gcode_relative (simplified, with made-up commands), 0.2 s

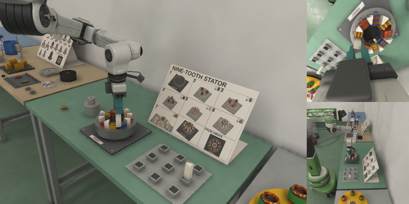R 559 -139 152, 0 0 -100, 54 84 0, 22. Base. Camera -1 -755 616, 70 55 -46, 64 -77 5

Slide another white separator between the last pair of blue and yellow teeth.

G91 G1 X0.0 Y-0.2 Z-19.1 A0.0 B0.0 C0.0 S0.0
